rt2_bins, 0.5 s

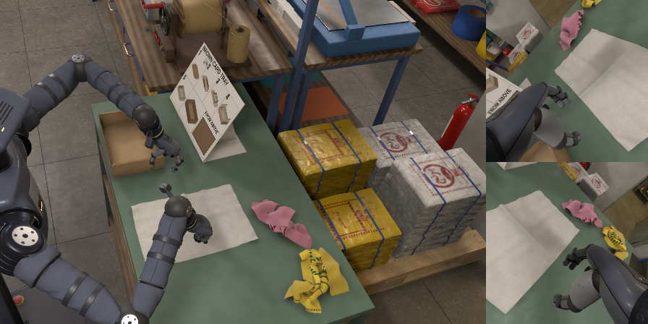R 528 -198 992, -23 0 -97, 95 21 -23, 56, tips 15 11 124, 24 82 125, 6 83 125, -10 40 66, -22 39 60. L 531 122 991, -23 1 -97, -95 22 22, 56, tips 15 -11 124, 24 -83 126, 6 -83 125, -10 -40 66, -21 -39 59. Base. Camera 224 -1038 2270, 33 62 -72, 93 -36 11

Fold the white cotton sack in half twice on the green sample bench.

0 145 139 103 127 114 118 105 128 128 128 128 128 128 128 128 128 128 128 128 128 128 128 144 117 102 128 115 136 106 128 128 128 128 128 128 128 128 128 128 128 128 128 128 128 128 128 128
